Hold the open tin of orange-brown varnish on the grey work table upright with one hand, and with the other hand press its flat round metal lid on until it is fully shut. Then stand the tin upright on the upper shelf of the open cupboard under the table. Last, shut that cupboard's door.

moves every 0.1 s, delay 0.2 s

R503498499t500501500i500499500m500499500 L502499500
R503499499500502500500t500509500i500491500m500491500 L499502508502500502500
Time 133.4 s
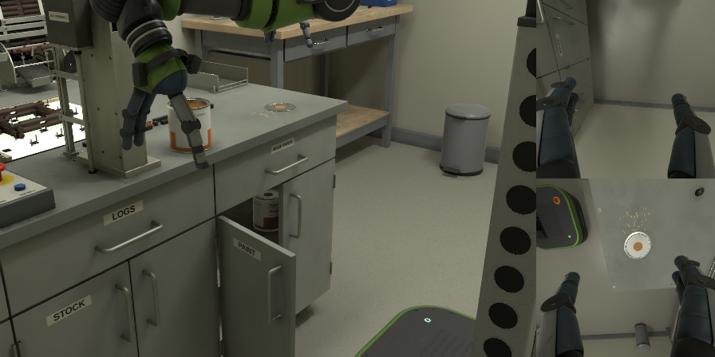C523 R515577700500600500422500563126t500425646i512574647m488574647e571490669 L462577460500600500578500437126t500575645i512426647m488426647e524524512

R503499500500505500500t500512500i500488500m500488500 L496507520505500505500
R503500501500511500500t500511500i500489500m500489500 L491513537508501510500
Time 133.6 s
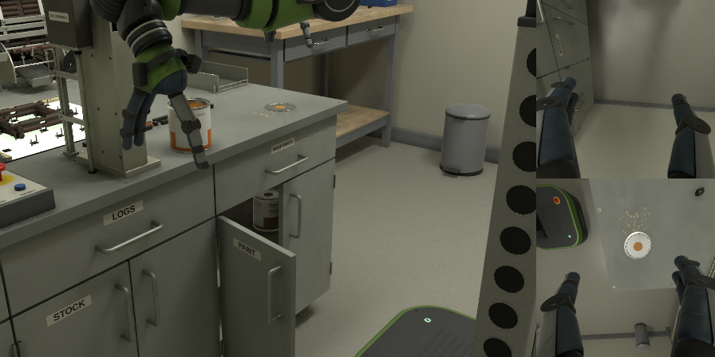C523 R515577700500600500422500563126t500426646i512573647m488573647e571490669 L462577460500600500578500437126t500575645i512426647m488426647e524524512

R503500501500516501500t500510499i500490499m500490499e503503504 L487519552512501514500
R502501502500521501500t500503500i500498500m500498500 L485521564515501517500
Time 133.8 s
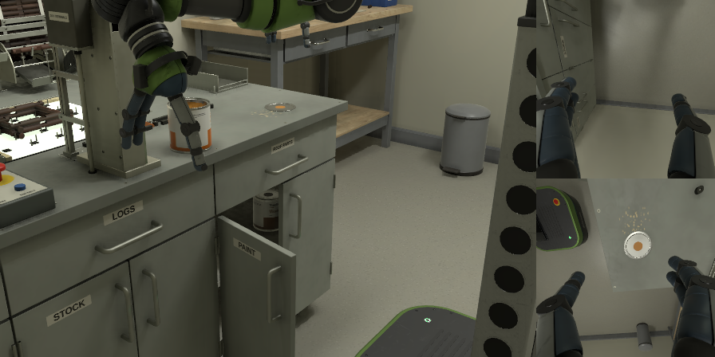C523 R515577700500600500424500565112t500435646i512564647m488564647e570489669 L460579464497600503578504437126t500575645i512426647m488426647e525525512

R502502503500525500500t500517501i500488501m500488501 L485522570517500518500
R501503504500528500500t500502500i500499500m500499500e504500508 L487520574519499517500
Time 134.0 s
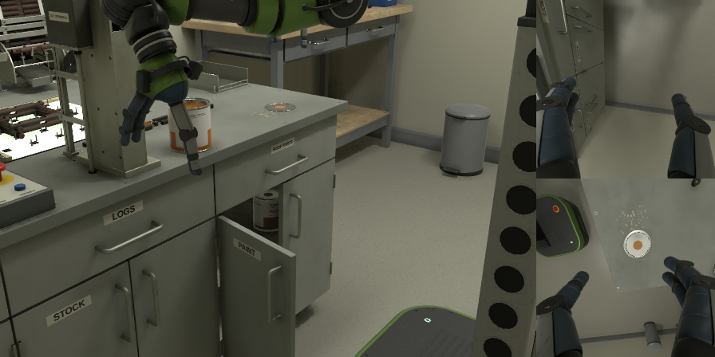C523 R515577701500600500431500572101t500440646i512558647m488558647e570488670 L457582473489599510576515437126t500575645i512426647m488426647e527527515

R499503504500529500500t500515501i500488501m500488501e505500508 L489517575520497517500
R498504504500530500500t500498499i500502499m500502499e509508505 L492513576521496515500
